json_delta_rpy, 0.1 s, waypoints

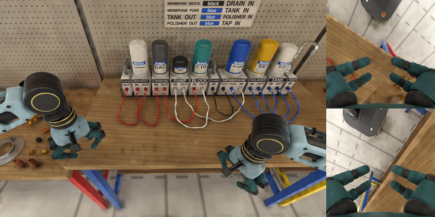R 324 -227 78, 0 0 -100, 87 49 0, 39, tips 19 -28 112, 19 27 112, -19 28 112, -19 -28 112. L 376 241 148, 0 0 -100, -56 83 0, 37, tips 19 27 111, 19 -26 110, -19 -26 110, -19 26 110. Base. Head 0 45. Camera 134 0 566, 71 0 -71, 0 -100 0

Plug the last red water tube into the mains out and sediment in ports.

{"done": true}
